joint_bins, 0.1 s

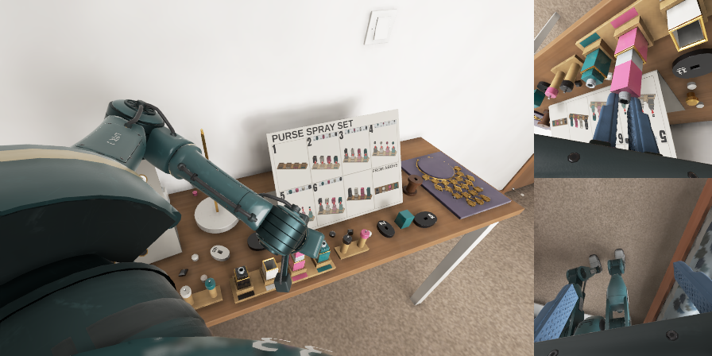R joints -21 137 35 116 -49 77 -137, 373 -242 413, 0 0 -100, 0 -100 0, 110. L joints 69 57 -105 132 24 -80 -77, 395 228 132, 54 14 -83, -25 97 0, 12. Torso joints 450. Base. Head 42 42. Camera 91 56 625, 55 50 -67, 67 -74 0

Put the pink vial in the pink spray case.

128 128 128 128 128 128 128 255 129 125 121 124 124 132 133 0 128 128 128 128 128 128
